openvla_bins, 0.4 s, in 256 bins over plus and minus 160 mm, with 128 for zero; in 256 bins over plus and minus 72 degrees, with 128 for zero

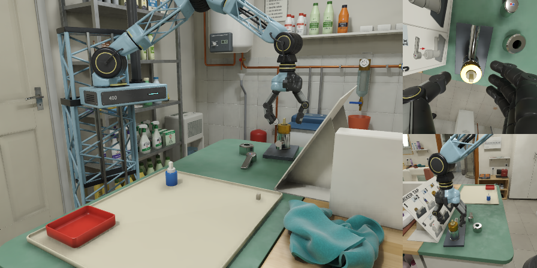R 326 -63 1172, 2 97 24, -93 -6 36, 77, tips 0 -51 176, 30 49 178, 0 50 178, -30 49 178. Camera 1216, -2 -97 -23

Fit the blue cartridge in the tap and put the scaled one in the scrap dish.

128 146 131 128 129 128 82 128 139 128 128 117 128 128 117 128 128 117 128
